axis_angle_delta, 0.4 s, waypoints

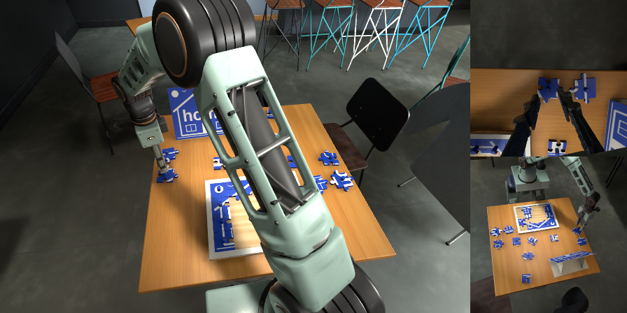R 509 286 79, 0 0 -100, 97 25 0, 40. Base. Camera -3 123 663, 65 -10 -76, -16 -99 0

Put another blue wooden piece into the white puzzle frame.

position: -0.1 0.1 -3.8; rotation: -0.01 0.00 1.00 0.5; gripper: 3.2
